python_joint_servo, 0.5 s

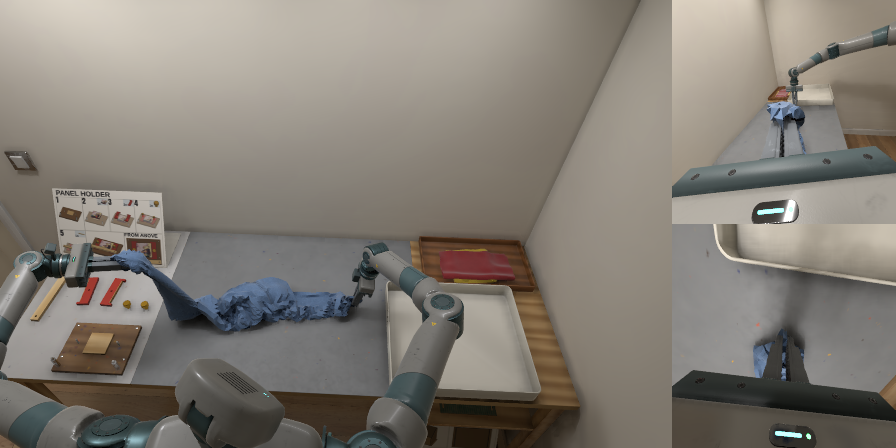R joints 81 30 -101 64 -80 66 -59, 745 -212 62, 1 21 -98, -100 0 -1, 7. L joints 53 72 -48 73 -23 77 -85, 620 447 363, 28 -94 -17, -96 -28 0, 3. Torso joints 762. Base. Camera -176 -174 1349, 71 3 -70, 6 -100 2
right.servo_j([1.422, 0.521, -1.754, 1.116, -1.399, 1.152, -1.028])
right.gripper.move(0.007)
left.servo_j([0.931, 1.257, -0.843, 1.280, -0.402, 1.347, -1.482])
left.gripper.move(0.003)
torso.move(0.762)
base.move(0.000, 0.000, 0.000)

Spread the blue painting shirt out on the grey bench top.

right.servo_j([1.501, 0.720, -1.588, 1.267, -1.219, 1.198, -1.037])
right.gripper.move(0.006)
left.servo_j([0.992, 1.273, -0.826, 1.303, -0.427, 1.310, -1.383])
left.gripper.move(0.002)
